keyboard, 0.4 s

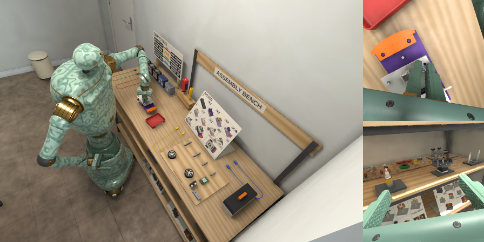R -395 1299 738, 100 7 6, 7 -19 -98, 110. L -196 1090 1173, -3 99 -16, -99 -1 11, 8. Base. Camera 2033, 7 74 67, 100 -9 0

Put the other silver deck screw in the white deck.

L> a2 s2 x8
